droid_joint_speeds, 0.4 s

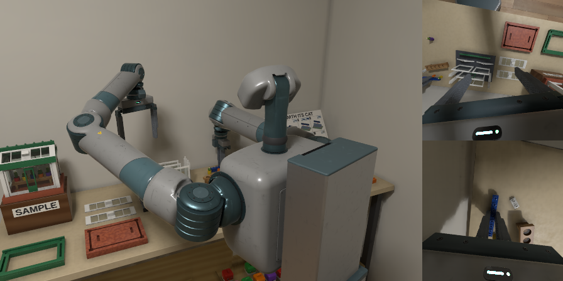R joints 100 -7 126 59 -118 -67 -118, 750 -410 819, 0 1 -100, -96 26 0, 15. L joints 105 17 -76 72 98 -111 59, 668 83 1123, 0 0 -100, 0 100 0, 128. Torso joints 628. Base. Camera -455 619 1561, 73 -59 -35, -63 -77 -2

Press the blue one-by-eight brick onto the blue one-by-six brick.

[0.08, -0.03, -0.03, 0.06, -0.01, -0.06, -0.03, 1.00, 0.00, 0.00, 0.00, 0.01, 0.00, 0.00, 0.00, 0.00, 0.000, 0.000, 0.000, 0.000]
